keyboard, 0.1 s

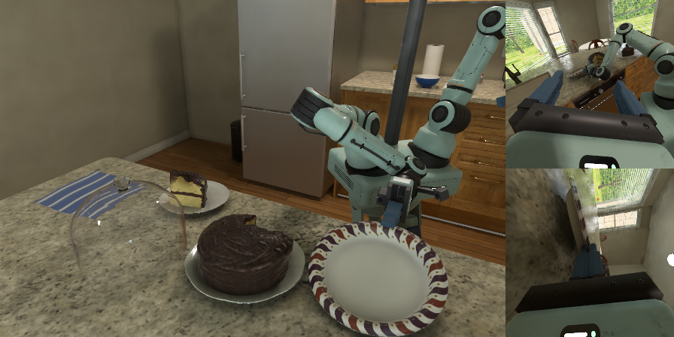R 285 446 664, -50 16 -85, -8 -99 -14, 4. L 702 246 947, -90 7 -43, -37 40 84, 94. Camera 532, -1 42 91, 100 2 0

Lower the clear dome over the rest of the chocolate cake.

R> f8 i1 l1 x4
